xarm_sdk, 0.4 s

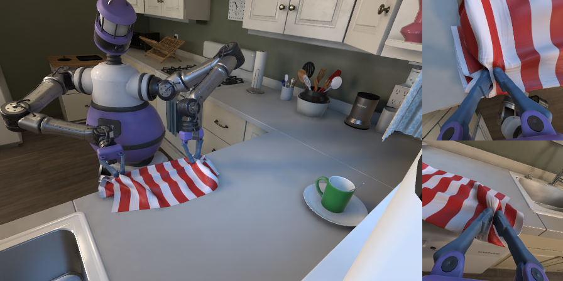R 480 206 944, 72 65 -24, 67 -74 0, 3. L 329 447 940, 25 19 -95, 63 -78 1, 5. Camera 1100 587 1471, -87 -9 -49, -14 99 7
right.set_servo_cartesian([479.6, 205.9, 944.4, -179.2, -76.0, 41.1])
right.set_gripper_position(24)
left.set_servo_cartesian([328.6, 447.5, 940.2, 179.4, -18.2, 39.2])
left.set_gripper_position(39)

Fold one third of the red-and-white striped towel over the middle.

right.set_servo_cartesian([480.7, 204.1, 943.0, -179.2, -75.5, 40.6])
right.set_gripper_position(110)
left.set_servo_cartesian([327.3, 448.8, 939.4, 180.0, -18.1, 39.0])
left.set_gripper_position(65)
